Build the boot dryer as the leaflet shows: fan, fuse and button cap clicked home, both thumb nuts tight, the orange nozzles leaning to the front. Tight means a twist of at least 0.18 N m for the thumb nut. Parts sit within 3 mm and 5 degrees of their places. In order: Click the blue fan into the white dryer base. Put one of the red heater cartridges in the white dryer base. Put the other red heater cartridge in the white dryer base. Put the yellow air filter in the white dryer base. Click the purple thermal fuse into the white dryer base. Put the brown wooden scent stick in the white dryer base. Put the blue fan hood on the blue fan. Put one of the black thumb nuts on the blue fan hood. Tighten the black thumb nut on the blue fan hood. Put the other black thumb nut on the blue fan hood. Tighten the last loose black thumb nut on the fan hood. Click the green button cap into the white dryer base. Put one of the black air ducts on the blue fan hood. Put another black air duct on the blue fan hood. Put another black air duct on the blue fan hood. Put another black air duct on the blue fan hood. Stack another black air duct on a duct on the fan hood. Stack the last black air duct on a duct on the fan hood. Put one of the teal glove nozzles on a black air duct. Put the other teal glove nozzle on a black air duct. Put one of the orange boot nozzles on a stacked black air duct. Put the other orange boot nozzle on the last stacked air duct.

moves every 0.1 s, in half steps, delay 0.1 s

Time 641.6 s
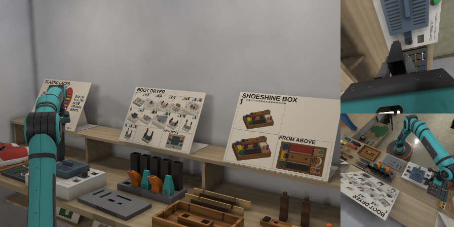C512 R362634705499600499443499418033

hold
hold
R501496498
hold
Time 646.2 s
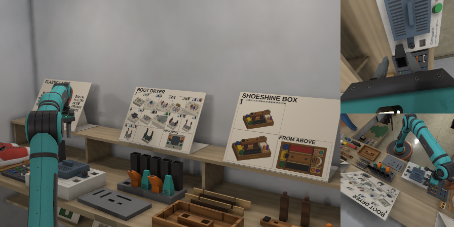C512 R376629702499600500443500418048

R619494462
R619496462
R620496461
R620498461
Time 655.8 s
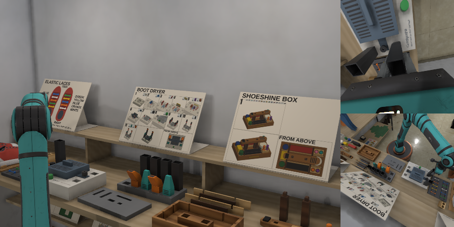C512 R347640683500600499443499418033

R502514496
R502510496
R501506498
hold
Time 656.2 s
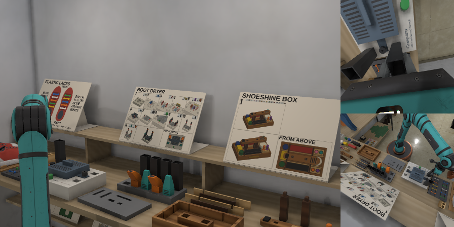C512 R347642683500600500443500418033

hold
hold
R502496496
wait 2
R502500496
R502504496
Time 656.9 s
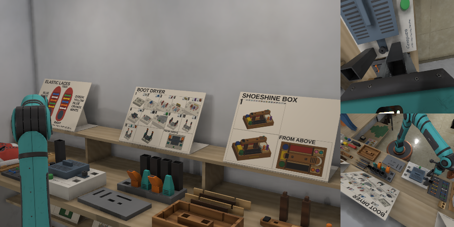C512 R346642683500600499443500418033

R502508496
R501508498
R501506498
hold
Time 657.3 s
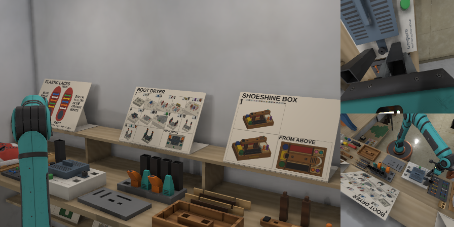C512 R346644683500600500443500418033

hold
R501500498500500500515
hold
hold
hold
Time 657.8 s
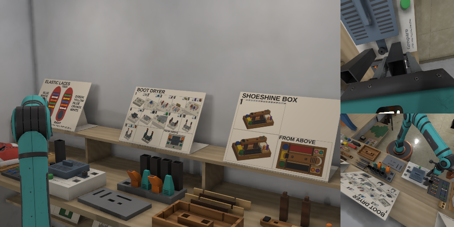C512 R346644683500600500443500418048

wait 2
R502488496
R502478496
R502458496
R503442497
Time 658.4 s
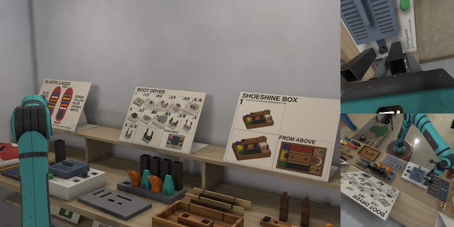C512 R346640683500600500443500418048

R521428497
R545428492
R580448489
R604472484
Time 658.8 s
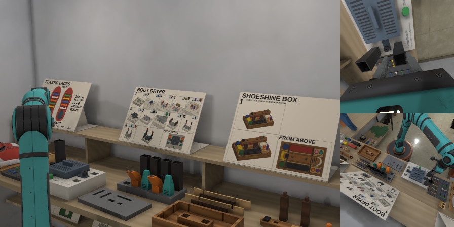C512 R353630682500600500443500418048

R620492483
R626496481
R627496482
R627494482
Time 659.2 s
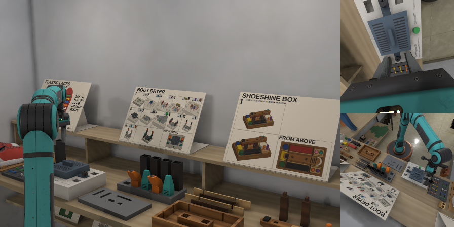C512 R374629680500600500443500418048

R627496482
R627498482
R626498479
R626498481
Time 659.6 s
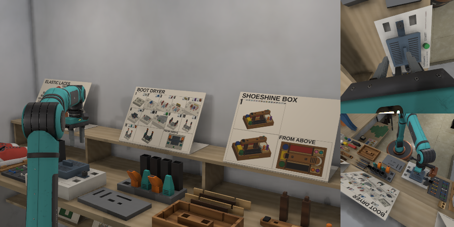C512 R397629677500600500443499418048

R624496480
R625496483
R626496481
R626498481
